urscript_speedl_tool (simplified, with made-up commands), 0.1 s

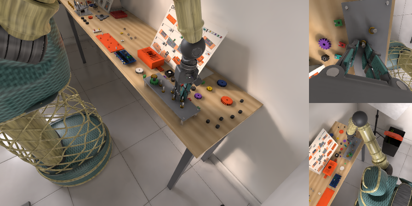R 157 502 495, 1 100 -5, -97 0 -23, 21. Base. Camera 568, 5 75 66, 100 -7 0

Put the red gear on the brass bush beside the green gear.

speedl(in_tool([0.003, -0.001, -0.042, 0.00, 0.00, 0.00]), a=5)
rq_move(207)
set_base([0.000, 0.000, 0.00])
